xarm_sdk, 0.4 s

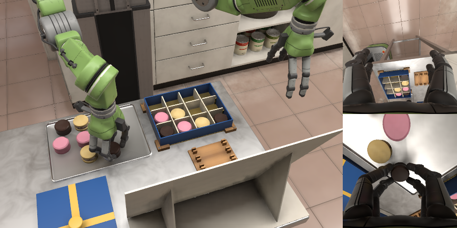R 474 -103 914, 0 0 -100, -74 68 0, 28, tips 18 -21 147, 18 22 147, -18 22 147, -18 -22 147. L 447 401 1035, 0 0 -100, 99 -13 0, 126, tips 19 73 147, 18 -74 146, -18 -74 146, -18 74 146. Base. Camera 1014 -100 1630, -64 19 -75, 28 96 1
right.set_servo_cartesian([474.2, -102.9, 913.7, -180.0, 0.0, -132.5])
right.set_gripper_position(185)
right.move_thumb(18.4, -21.3, 146.9)
right.move_index(18.4, 22.2, 146.9)
right.move_middle(-18.4, 22.1, 146.9)
right.move_ring(-18.4, -21.5, 147.1)
left.set_servo_cartesian([447.4, 400.6, 1034.5, -179.9, -0.1, 82.8])
left.set_gripper_position(850)
left.move_thumb(18.7, 73.5, 146.7)
left.move_index(18.4, -73.9, 146.4)
left.move_middle(-18.4, -74.3, 146.3)
left.move_ring(-18.4, 74.2, 146.3)
base.move(0.0, 0.0, 0.0)

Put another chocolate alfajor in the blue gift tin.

right.set_servo_cartesian([474.3, -103.0, 956.4, -180.0, 0.0, -132.6])
right.set_gripper_position(54)
right.move_thumb(18.4, -5.0, 140.0)
right.move_index(18.4, -1.8, 136.9)
right.move_middle(-18.4, -1.9, 136.9)
right.move_ring(-18.4, 2.8, 136.9)
left.set_servo_cartesian([447.5, 400.4, 1034.6, -179.9, -0.1, 82.8])
left.move_index(18.4, -73.6, 146.4)
left.move_middle(-18.4, -74.5, 146.2)
left.move_ring(-18.4, 74.3, 146.1)
base.move(-0.1, 0.0, 0.0)
